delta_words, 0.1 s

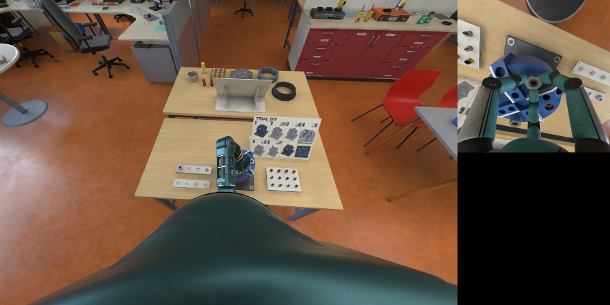R 55 762 350, 0 100 0, -97 0 23, 27, tips 0 -22 153, 19 11 153, -18 11 153. Camera 963, 0 85 53, 100 0 0

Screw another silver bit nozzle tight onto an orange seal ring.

R up 3 near 1 ccw 7 open 5t500496499i503502499m497502499
